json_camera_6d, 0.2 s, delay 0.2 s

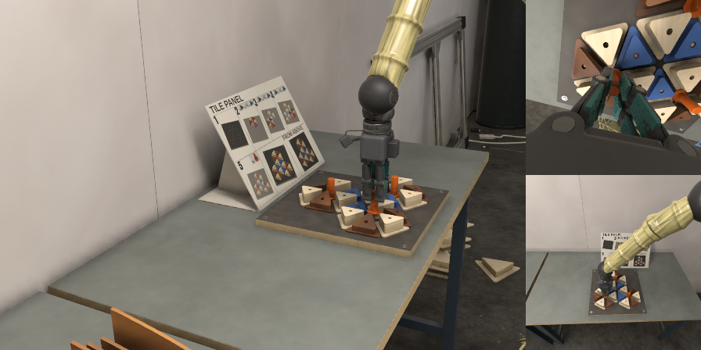R 262 40 1387, 4 94 35, 44 -33 84, 14. Base. Camera 625, -3 -94 -35
{"arm": {"position": [0.262, 0.040, 1.387], "rotation": [-0.897, -0.125, 0.424, 0.440, -0.330, 0.835], "gripper": 0.014}, "base": [0.000, 0.000, 0.000]}

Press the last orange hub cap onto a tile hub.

{"arm": {"position": [0.262, 0.059, 1.393], "rotation": [-0.897, -0.124, 0.424, 0.440, -0.330, 0.835], "gripper": 0.000}, "base": [0.000, 0.000, 0.000]}
